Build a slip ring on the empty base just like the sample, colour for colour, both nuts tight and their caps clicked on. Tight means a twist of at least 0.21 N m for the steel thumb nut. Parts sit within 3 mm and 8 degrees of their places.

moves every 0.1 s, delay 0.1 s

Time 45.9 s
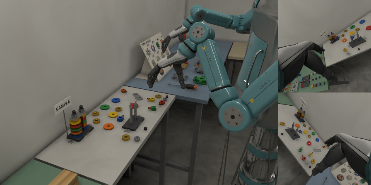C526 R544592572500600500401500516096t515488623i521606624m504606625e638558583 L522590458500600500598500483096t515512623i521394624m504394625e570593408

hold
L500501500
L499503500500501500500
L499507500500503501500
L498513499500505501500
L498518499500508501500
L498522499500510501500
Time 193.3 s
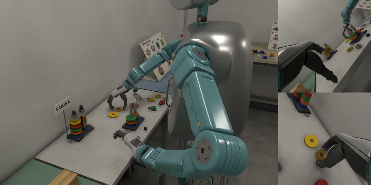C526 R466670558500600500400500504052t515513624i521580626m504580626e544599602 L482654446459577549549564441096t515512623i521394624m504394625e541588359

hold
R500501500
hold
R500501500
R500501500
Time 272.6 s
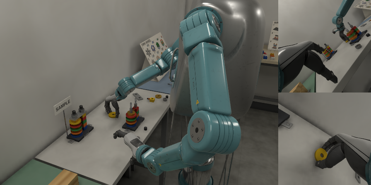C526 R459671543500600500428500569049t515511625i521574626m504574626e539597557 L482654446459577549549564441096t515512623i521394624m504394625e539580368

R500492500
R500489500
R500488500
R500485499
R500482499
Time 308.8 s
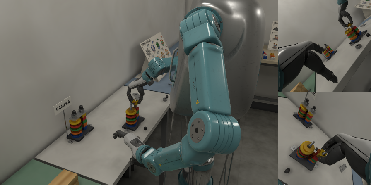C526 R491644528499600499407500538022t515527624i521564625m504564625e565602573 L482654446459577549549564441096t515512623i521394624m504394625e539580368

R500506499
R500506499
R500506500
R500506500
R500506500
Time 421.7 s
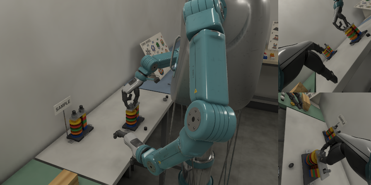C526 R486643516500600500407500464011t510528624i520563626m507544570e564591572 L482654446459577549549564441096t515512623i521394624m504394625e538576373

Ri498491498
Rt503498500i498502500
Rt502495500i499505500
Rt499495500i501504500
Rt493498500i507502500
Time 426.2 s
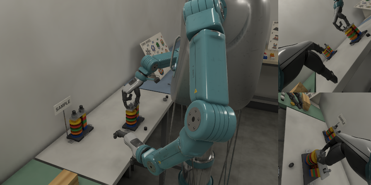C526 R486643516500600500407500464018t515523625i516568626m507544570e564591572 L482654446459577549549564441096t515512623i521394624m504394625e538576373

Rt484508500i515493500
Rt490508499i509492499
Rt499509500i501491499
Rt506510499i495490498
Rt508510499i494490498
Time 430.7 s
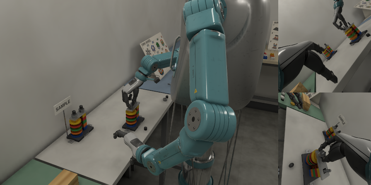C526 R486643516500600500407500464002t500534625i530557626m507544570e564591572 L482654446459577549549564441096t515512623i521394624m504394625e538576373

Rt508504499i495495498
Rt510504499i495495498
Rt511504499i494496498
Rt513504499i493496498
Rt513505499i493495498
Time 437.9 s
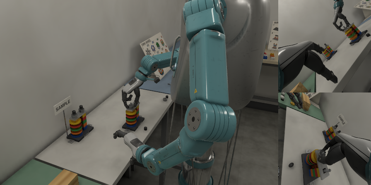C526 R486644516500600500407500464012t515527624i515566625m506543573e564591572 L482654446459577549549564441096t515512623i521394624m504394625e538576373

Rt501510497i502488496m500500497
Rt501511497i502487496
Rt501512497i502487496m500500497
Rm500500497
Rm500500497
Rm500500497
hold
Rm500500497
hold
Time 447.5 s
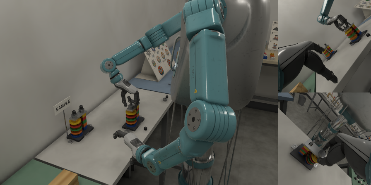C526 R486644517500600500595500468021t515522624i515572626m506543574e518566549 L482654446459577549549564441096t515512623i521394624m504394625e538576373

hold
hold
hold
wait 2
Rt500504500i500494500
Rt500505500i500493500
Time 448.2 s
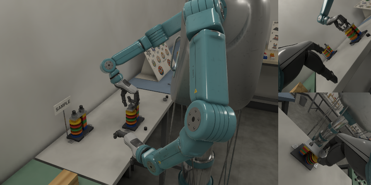C526 R486644517500600499595500469021t515522624i515572626m506543574e518566548 L482654446459577549549564441096t515512623i521394624m504394625e538576373

Rt500505500i500493500
Rt500505500i500498499
Rt500505500i500499499
Rt500505500
Rt500502499i501492499
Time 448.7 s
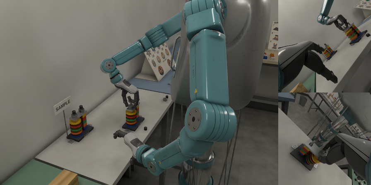C526 R486644517500600499595500468013t515529625i515568626m506543574e518566548 L482654446459577549549564441096t515512623i521394624m504394625e538576373

Rt501506498i502487498m500500498
Rt501510497i502483496m500500497
Rm500500497
Rm500500497
Rm500500497
R500500500m500500497
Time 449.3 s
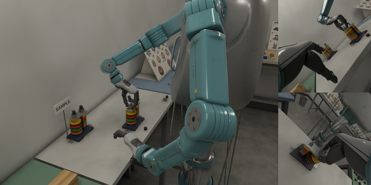C526 R486644517500600499595500469011t515529624i515566626m506544571e518566548 L482654446459577549549564441096t515512623i521394624m504394625e538576373

hold
Rm500500497
hold
hold
Rm500500497
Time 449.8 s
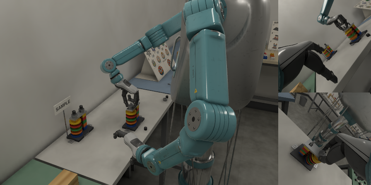C526 R486644517500600499595500469011t515529624i515566626m506544566e518566549 L482654446459577549549564441096t515512623i521394624m504394625e538576374

hold
hold
Rm500501499
hold
R500500500
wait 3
R500500500500505500500
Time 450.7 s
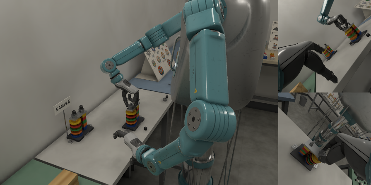C526 R486644517500600499595500469011t515529624i515566626m506545563e518566549 L482654446459577549549564441096t515512623i521394624m504394625e538576373

R500500500500520500500
R500500500500533500500
R499500499500539500500
R499500499500538501500
R500500500500537500500
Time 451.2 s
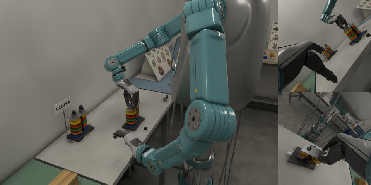C526 R487644517500600500580500440011t514529624i515565626m506545563e523570560 L482654446459577549549564441096t515512623i521394624m504394625e538576374

R501500501499536500500
R500500501499537500500t505511497i502488497
R500500501500538500500
R499500500500539500500t508511497
R499500500500538501500
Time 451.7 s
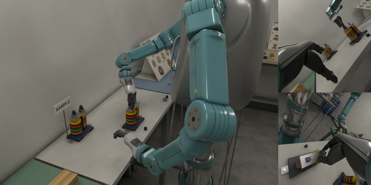C526 R487644516500600500526500403011t510529624i516565626m506545563e537576575 L482654446459577549549564441096t515512623i521394624m504394625e538576373

R499500500500535501500t509511497
R500500500500533500500
R500500500500532500500t510512497
R500500500500531500500
R500500500500528501500
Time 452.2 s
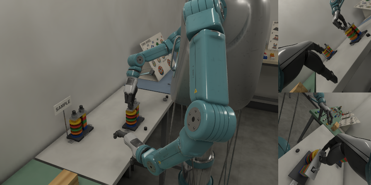C526 R487644516500600501459501409011t510528624i517564626m506545563e550581581 L482654446459577549549564441096t515512623i521394624m504394625e538576373

R499500500500525501500
R498500501500524500500
R499500500500525500500
R499500501501525501500t499509498i500491497
R499500501501525501500t498506499
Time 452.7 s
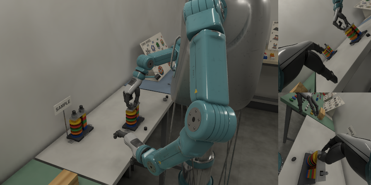C526 R487644514501600499422500437005t521533623i517562625m506545563e561588576 L482654446459577549549564441096t515512623i521394624m504394625e538576373

R500501501501525500500t498505499
R500501502501526500500i500492497
R500501502501526500500
R501501501501527499500t497503498i501492497
R501501501501527499500t497503499
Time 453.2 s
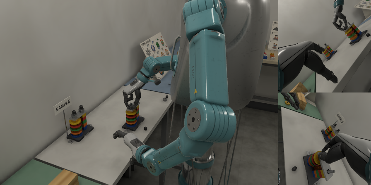C526 R487644513500600499403500477001t519537623i516560625m506545563e570596563 L482654446459577549549564441096t515512623i521394624m504394625e538576373

R501501501501528499500t498502499
R501501500501529499500
R501501500502527499500
R502500501502517500500t499501500
R502500502501507500500
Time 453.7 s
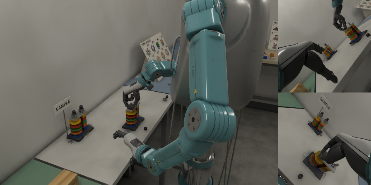C526 R487644512500600499402500522000t517539622i517559624m506545563e573599545 L482654446459577549549564441096t515512623i521394624m504394625e538576373

Rt499502500i500492498
hold
hold
R501500501500500500500t500501500i500494498m500500501
Rt499494501i499502500m500499505
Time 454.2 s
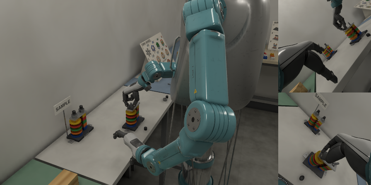C526 R486644512499600499405499532000t516539622i517557624m506545563e573599542 L482654446459577549549564441096t515512623i521394624m504394625e538576373

Rt499486502i499511501m500499510
Rt499484502i499514501m500500507
Ri499513501m500500503
Ri499509501m500500502
Ri499502500
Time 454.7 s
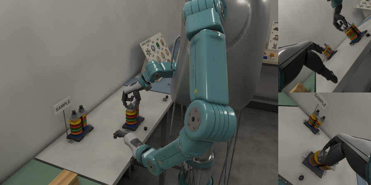C526 R486643513499600499405499532019t515524624i515572625m507544571e574599542 L482654446459577549549564441096t515512623i521394624m504394625e538576374

Ri500499500m500500503
Ri500497500
Ri500498500
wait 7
R500500500500493500500
R499500502500482500500
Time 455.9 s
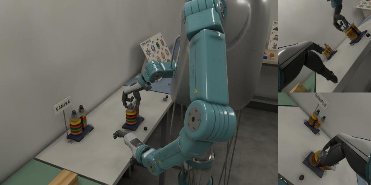C526 R486644512499600499405500532020t515522624i515571626m507543574e574599542 L482654446459577549549564441096t515512623i521394624m504394625e538576373

R499500504500474500500
R500500504500471500500
R499500503499472500500
R499500502499474500500
R499500502500475500500
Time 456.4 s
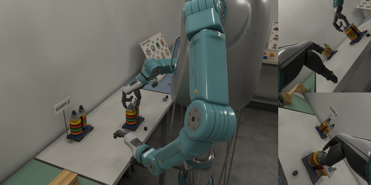C526 R486644513500600499400499490020t515522624i515571626m507543574e571597558 L482654446459577549549564441096t515512623i521394624m504394625e538576374

R499500502500475500500
R499500501499476500500
R499500501499477500500
R500500501500477500500
R500500501500477499500
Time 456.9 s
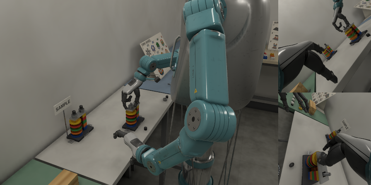C526 R486644514500600499414499448020t515522624i515571626m507543574e564591572 L482654446459577549549564441096t515512623i521394624m504394625e538576374

R499500501500478499500
R499500501499478500500
R500500501499478500500
R500500501500478500500
R500500500500477500500t499501500
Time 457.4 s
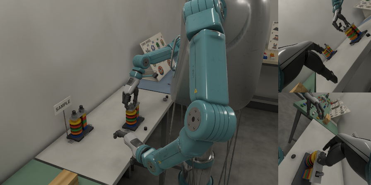C526 R486644515500600499442499419021t515522624i515571626m507543574e554584579 L482654446459577549549564441096t515512623i521394624m504394625e538576373

R500500499500474499500
R500500500500473499500
R500500500500472500500
R500500499500470500500
R500500499500468500500
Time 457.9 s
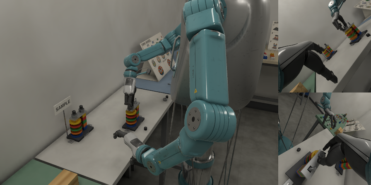C526 R486644515501600499484500401020t515522624i515571626m507543574e544579579 L482654446459577549549564441096t515512623i521394624m504394625e538576373

R500499499500468500500
R500499500500468500500
R500500500500468500500
R500500499500468500500t500501500
R500500499501468500500
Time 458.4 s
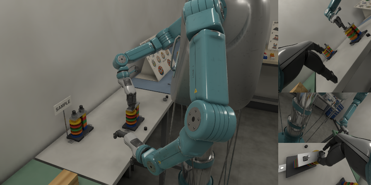C526 R486644515501600499541499409020t515522624i515571626m507543574e531574569 L482654446459577549549564441096t515512623i521394624m504394625e538576373

R500500500501468500500
R500500500501468500500
R500500500500468500500
R500500500500468500500
R500500500501474500500
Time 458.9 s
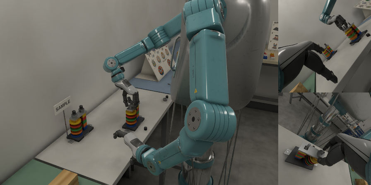C526 R486644515501600500584499446020t515523624i515571626m507543574e521569553 L482654446459577549549564441096t515512623i521394624m504394625e538576373

R500500500501486500500
R500500500
hold
hold
hold
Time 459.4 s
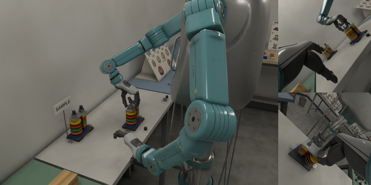C526 R486644515501600501595499468020t515523624i515571626m507543574e518567546 L482654446459577549549564441096t515512623i521394624m504394625e538576373

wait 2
Rt500502500i500497500
Rt500505500i500494500
Ri500494500
Rt500505500i500494500
Rt501500500i500494500
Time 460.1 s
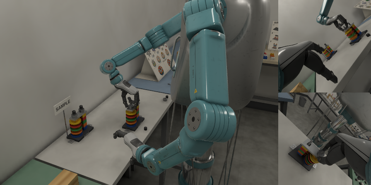C526 R486644515501600501595499468014t515526625i515566626m507543574e518567546 L482654446459577549549564441096t515512623i521394624m504394625e538576373

Ri501494500
Rt501504499i501496499
Rt500509498i501493497m500500498
Rt501513497i502489496m500500497
Rt501513497i502488496m500500497
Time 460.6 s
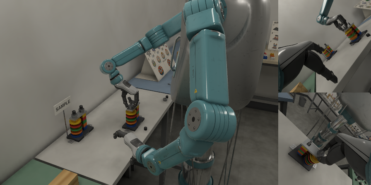C526 R486644515501600501595499468011t515527624i515562625m507544573e518567546 L482654446459577549549564441096t515512623i521394624m504394625e538576373

Rm500500497
Rm500500497
Rm500500497
Rm500500497
hold
Rm500500497
R500500500
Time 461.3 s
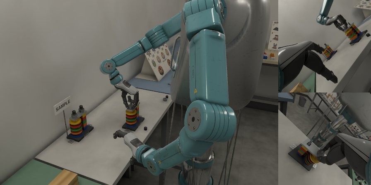C526 R486644515501600501595499468010t515528624i515562625m507544567e518567546 L482654446459577549549564441096t515512623i521394624m504394625e538576373

Rm500500497
hold
hold
Rm500501498
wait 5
R500500500500506500500
